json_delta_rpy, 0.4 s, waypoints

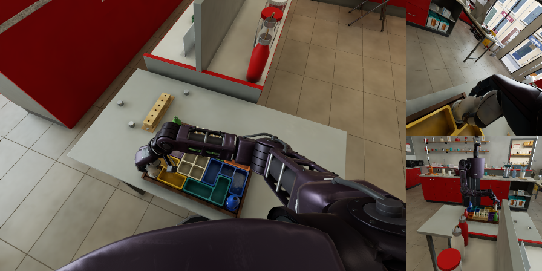R 356 137 79, 0 0 -100, 1 100 0, 28, tips 13 16 105, 20 57 105, 4 57 106, -8 36 47, -18 35 43. Base. Camera 115 -11 700, 48 -7 -88, -15 -99 0

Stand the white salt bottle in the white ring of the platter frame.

{"arm": {"position": {"x": 0.5, "y": 0.2, "z": -1.1}, "rotation": {"roll": -0.1, "pitch": 0.0, "yaw": 0.0}, "grip": 0.50, "thumb": {"thumb_x": 0.1, "thumb_y": -8.0, "thumb_z": -0.3}, "index": {"index_x": 0.2, "index_y": 9.1, "index_z": 0.1}, "middle": {"middle_x": -0.2, "middle_y": 8.9, "middle_z": -0.1}, "ring": {"ring_x": -0.1, "ring_y": 0.1, "ring_z": -0.2}, "little": {"little_x": 0.5, "little_y": -0.7, "little_z": 0.6}}}
